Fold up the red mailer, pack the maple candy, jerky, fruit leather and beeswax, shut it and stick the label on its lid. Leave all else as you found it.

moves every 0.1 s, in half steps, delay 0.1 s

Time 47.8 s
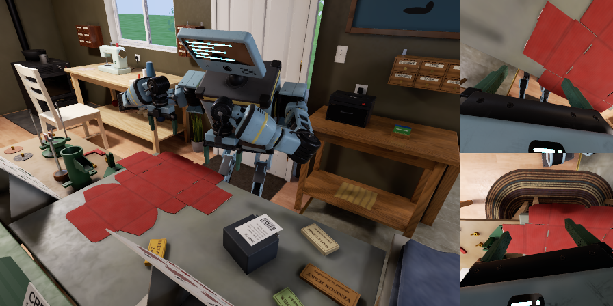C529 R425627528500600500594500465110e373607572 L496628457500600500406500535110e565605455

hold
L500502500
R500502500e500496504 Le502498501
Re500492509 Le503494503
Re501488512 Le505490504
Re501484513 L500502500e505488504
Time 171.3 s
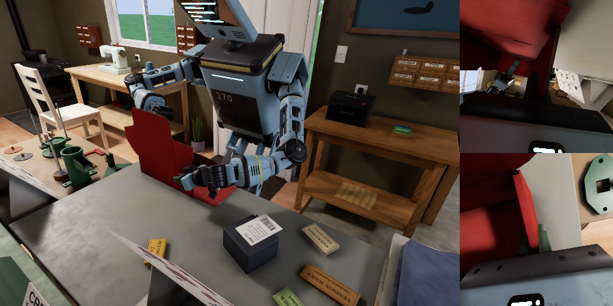C529 R418653503480594472418500558009e384586578 L451643458427543553442503418003e559619465

L500500500
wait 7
L500500500500500500540
L500500500500500500540
L500500500500500500540
L499502497500500500540
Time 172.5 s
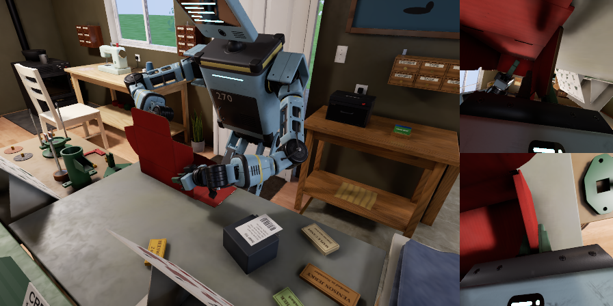C529 R418653503480594472419500558009e384586578 L451643458427543553442503418025e559619465

L499502497500500500537
hold
L500500500
hold
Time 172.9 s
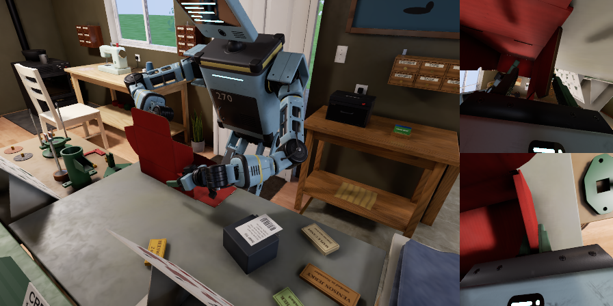C529 R418653503480594472419500558009e384586578 L451643458427543553442502418070e559619465

L503502497
L514504493
L528506486499500502500
L540506479497502501500
L549506478497502501500
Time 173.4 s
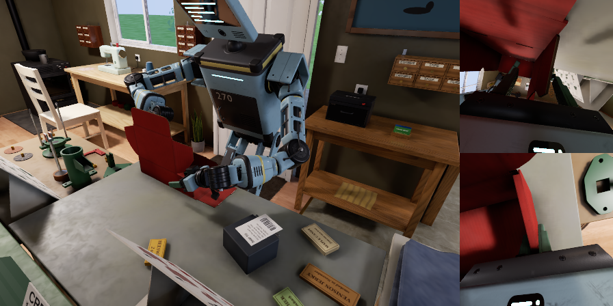C529 R418653503480594472419500558009e384586578 L454643456426542553443502418070e562619465

L551506483
L551508490
L548508500
L543506512
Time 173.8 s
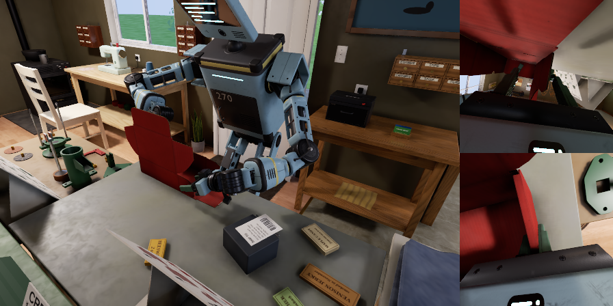C529 R418653503480594472419500558009e384586578 L465644453427543553442500419070e571619465

L533502530
L522502545
L508502552
L494502552
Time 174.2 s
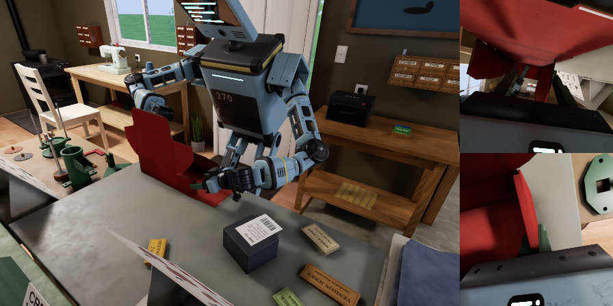C529 R418653503480594472419500558009e384586578 L473645458426543552442500418070e580620468

L480500550
L471500546
L463500543e480506500
L463500538
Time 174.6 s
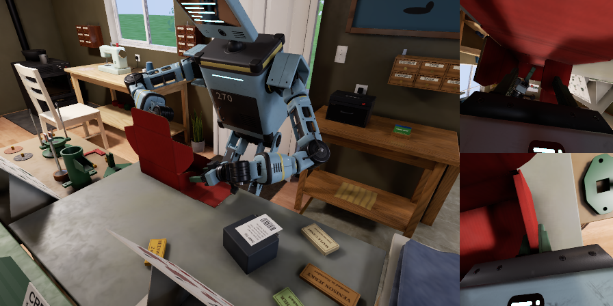C529 R418653502480594472419500558009e384586578 L469645469427543553442501419070e581622470

L471500526
L481502513
L489502506
L496502500
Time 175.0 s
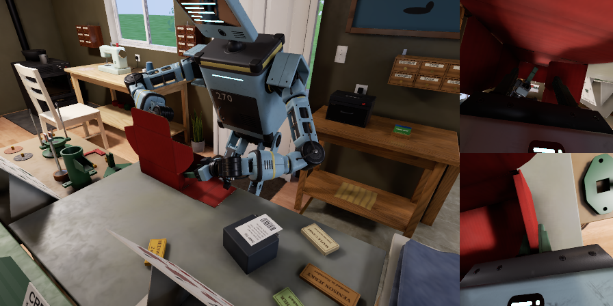C529 R418653502480594472419500558009e384586578 L463645475427543553442501419070e577623470

hold
hold
hold
L514500489
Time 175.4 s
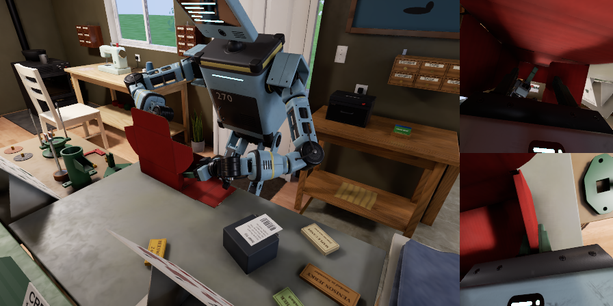C529 R418653502479594472419500558009e384586578 L463645476427543553442501419070e577623470

L529500478
L544500469
L552500466
L558500464
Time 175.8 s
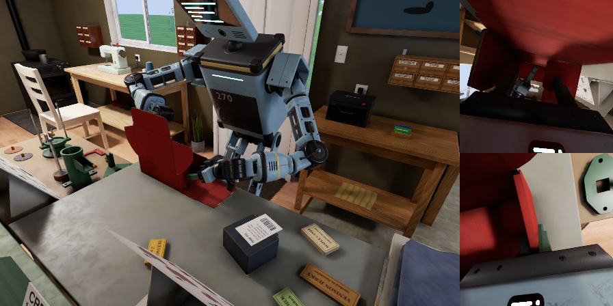C529 R418653502479594472419500559009e384586578 L468645471427543553442501419070e581622470

L559500467
L559500472
L559502480
L557502506
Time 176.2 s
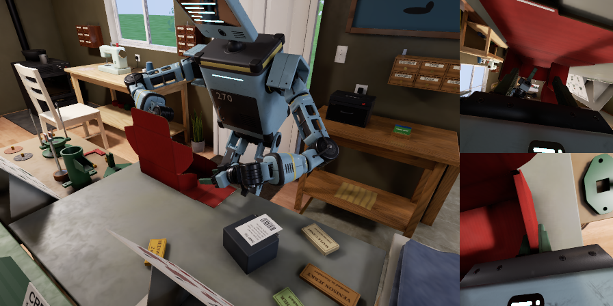C529 R418652502479594472419500558009e384586578 L481645464427543553442500419070e591618470

L546500529
L518500543
L491500544
L479502532
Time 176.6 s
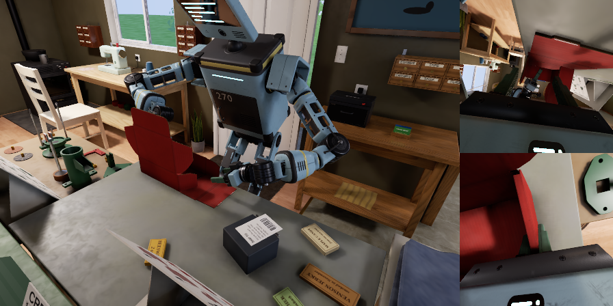C529 R418652502479594472419500558009e384586578 L491645469427543553442500419070e600616473

L478502521
L485500509
hold
hold
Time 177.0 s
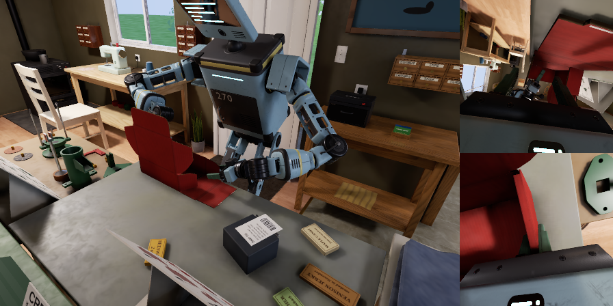C529 R418653502479594472419500558009e384586578 L487645474427543553442501419070e599617474

hold
L491500490
L482500481
L475502473
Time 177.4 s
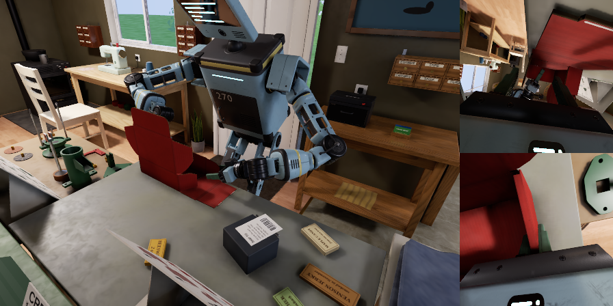C529 R418653502479594472419500558009e384586578 L485645473427543553442501419070e598618473

L470502469
L466500467e462502483
L465500471
L463500490
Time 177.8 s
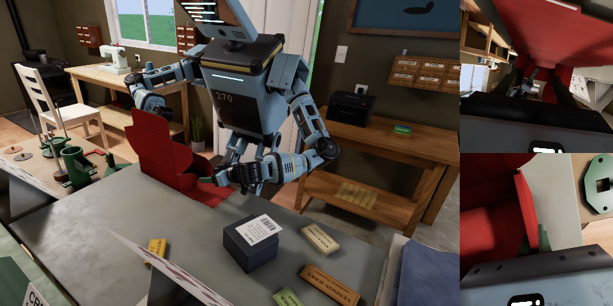C529 R418653502479594472419500559009e384586578 L479645466427543553442501419070e590619470

L460502511
L461502524
L462500527
L471500522
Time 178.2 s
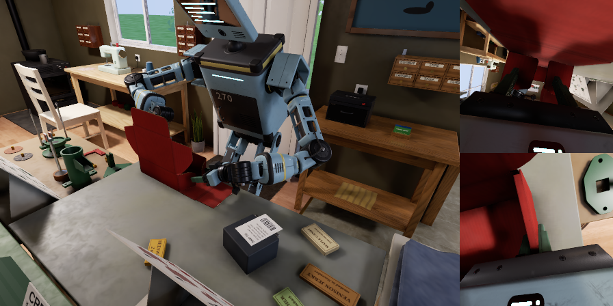C529 R418653502479594472419500559009e384586578 L471645469427543553442501419070e583621469

L478500514
L488500508
hold
hold
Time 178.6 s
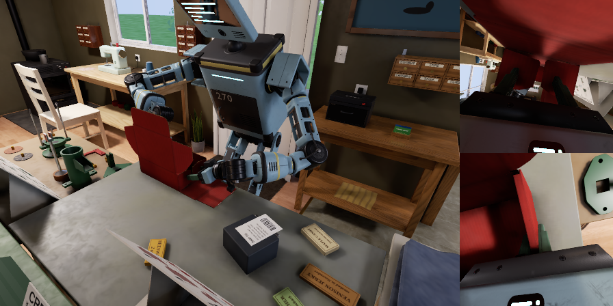C529 R418653502479594472419500558009e384586578 L467645472427543553442501419070e580622469

R502498501504500502500 L500500500500498500476
R503488499506500507500 L501500498500494500500
R503474499510500511500 L503500497500490500500
R503464497513500515500 L504500495502488501500
R506460496514498517500 L504500495500486500500
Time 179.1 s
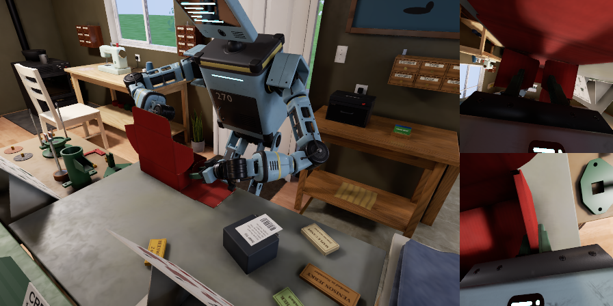C529 R418650502476594475419494559009e384584575 L467645471425543550445501416046e582622470

R509458495513500519500 L504500495500484500500
R510456493513500519500 L504500495500484500500
R511454490516498518500 L504500495500486500500
R514454489515498520500 L504502495500486500500
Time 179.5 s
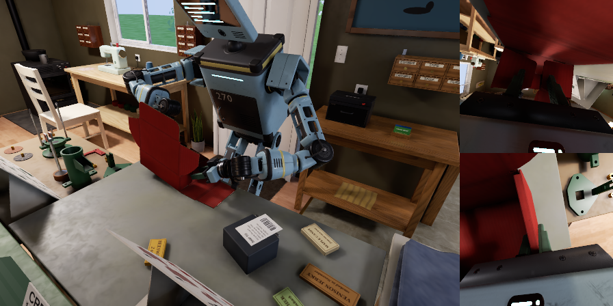C529 R420640501463592484421478557009e388579566 L468645470420543541455501411046e586622471

R516456489513500519500e530456443 L504500495500486500500
R516458488514500517500e534442443 L506500496500490500500
R516458488516500518500e541440444 L506500496500494500500
R519460487514500517500e543442447 L506500496
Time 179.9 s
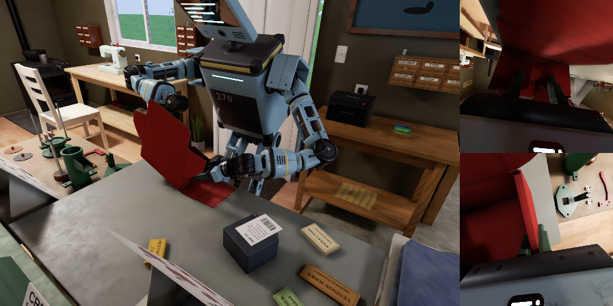C529 R423631499451587493425462554009e394570554 L470645469416543533463501407046e590621472

R519464487512500516500e545448454 L506500496
R516470489511500514500e540458463 L503500497
R513478490509500510500 L503500497
R506492496e517486486
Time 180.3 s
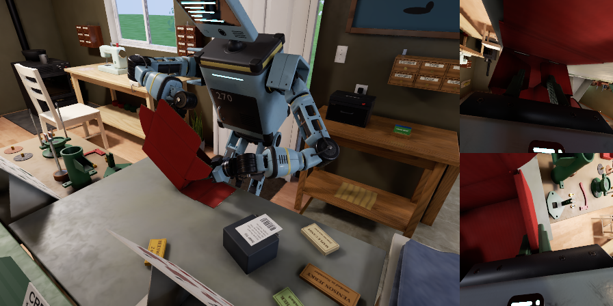C529 R426622496440580501431448550009e403558544 L471644468415542532464500407046e591620473

hold
R500500500
R502502501502500501500
hold
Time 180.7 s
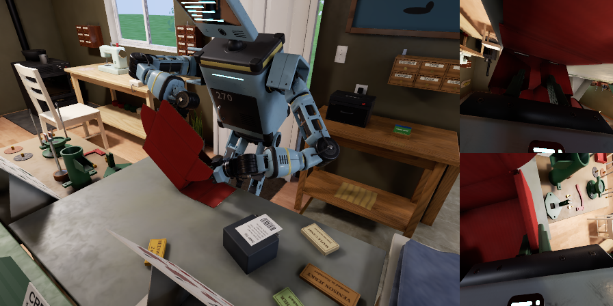C529 R427621496439579502432446549009e405556543 L471645468416543532464501407046e592620473

R500500500
L503498499
L518494493498498499500
L540488485497496497500
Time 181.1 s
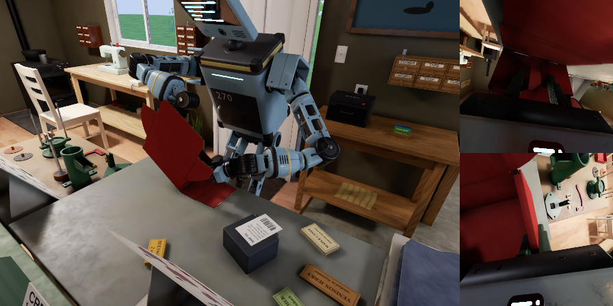C529 R427621496439579502432446549009e405556543 L472645468416543532465501406046e592620473

L558484478498494495500
L567482473496494494500
L561484477488502497500
L547484479480510500500
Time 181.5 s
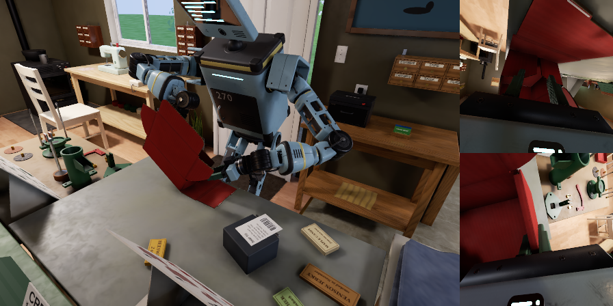C529 R427621496439579502432446549009e405556543 L485641463416547527468498405046e603613473

R495494496505498504500 L536488483473516501500
R491488491506496507500e513478490 L531492485471518502500
R489486491507496510500 L530494487471518502500e520476494
R488484492508498512500e521474487 L529492489471518502500
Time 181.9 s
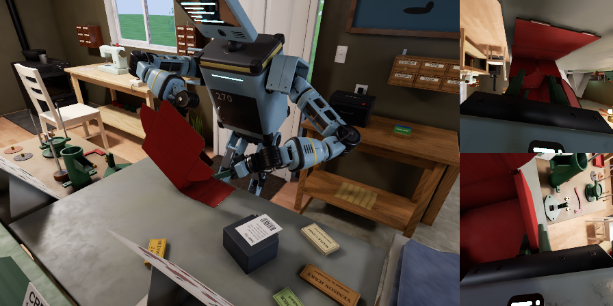C529 R426620494437578501432444546009e406554542 L493639460419552527457480412046e609608473

R489482491508498512500e523470488 L528488486470518504500
R489488491507496510500e520478489 L530496487471518502500
R489486491509496510500e522474490 L526494485471518502500
R491488491509496510500 L524496486472520503500
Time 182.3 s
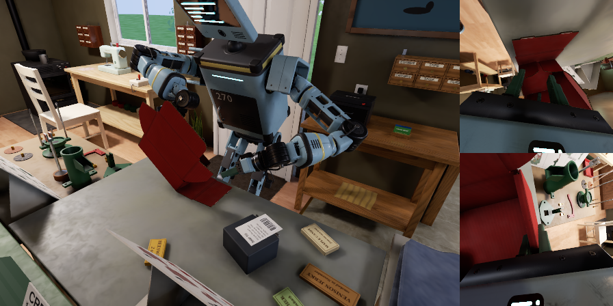C529 R424616492432573503434437542009e409548541 L499637457421556526447459426046e613602472

R491488490506496511500e523480488 L518498484472520505500
R491488491506496511500 L511502485473520506500
R491484491509496510500e524478491 L505500485473522506500
R489486491508496512500 L505502485473522506500
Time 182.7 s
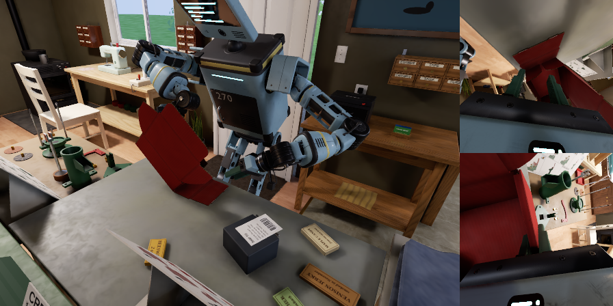C529 R422613490427568503437432537009e413544539 L503637453423559525439443445046e615600473

R491486491508496512500e522486490 L507502484473522506500
R491484490506494511500 L507500484473522506500
R491486490506494511500 L506502483473522506500
R491488490506496511500 L506504483473522506500
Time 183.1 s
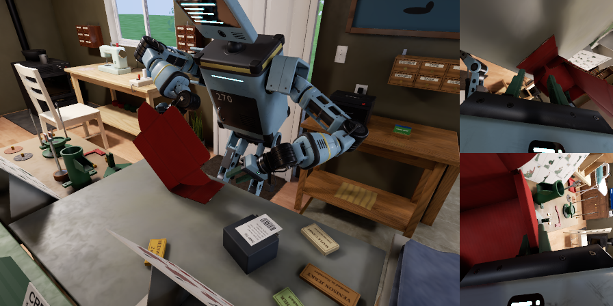C529 R420610488422563503441426532009e417540538 L504637450425561526434431469046e613601472

R493488490506496511500 L507504484475522506500
R493486490506494511500 L507504484475522506500
R493486490506494511500 L507502484473522506500
R493488490506494511500 L507502485473522507500
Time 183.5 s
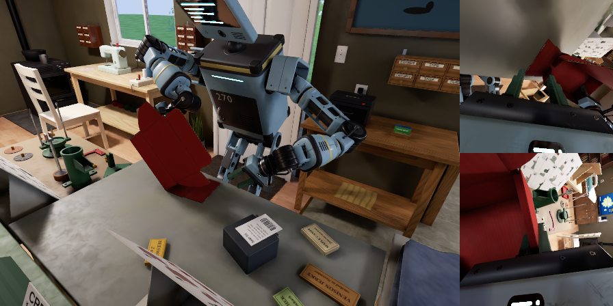C529 R419607486418557502445421527009e420539536 L506638446427562527434425495046e612603472

R493488490506494511500 L507502484473522507500
R493488492506494511500 L507504484473522506500
R494490493506494511500 L506502483473522506500
R495492491506494511500 L506502483475520506500
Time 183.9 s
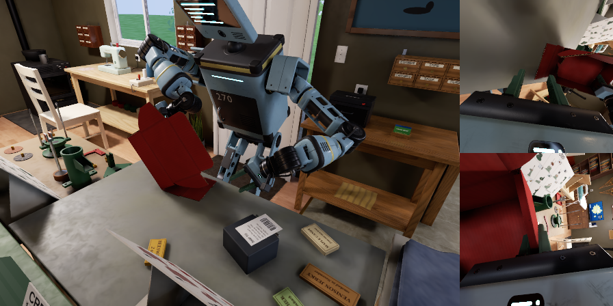C529 R417605484414551500450416521009e422538535 L508639443428564526440423522046e611603471

R494492493506494511500 L506502487480516504500
R494492493504494511500 L503502493487510501500
R495494496503496508500 L502500496
L500500500499502502500
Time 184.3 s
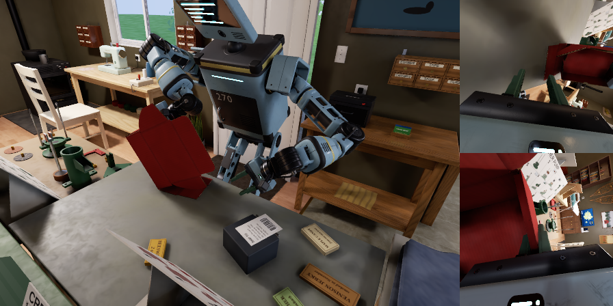C529 R416603482411545497456412517009e424538535 L508639440429566525445426538046e610604471

hold
L500500500500500500500
R499502502500500500500
R496506505498502495500
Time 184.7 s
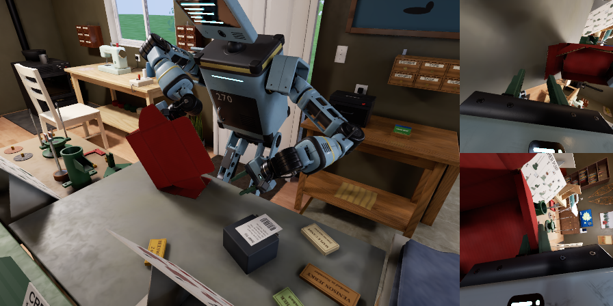C529 R416603482410544497456412517009e424538534 L508639440429565525446425539046e610604471

R490512507495504487500
R487518510491504481500
R483524510491506476500
R484528512490506474500e460502526
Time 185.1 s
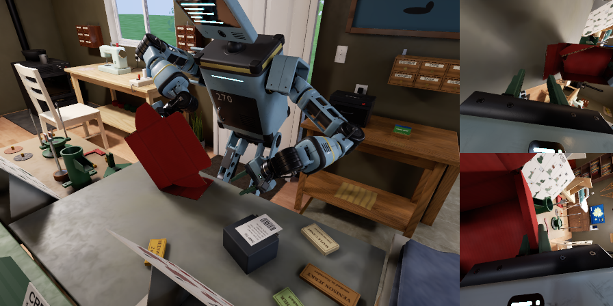C529 R414606484416554497447418522009e419538537 L508639440429565525446426539046e610604471

R485532515487508475500
R487534514487508475500
R491540516489506475500
R493540515489506475500 L500500500
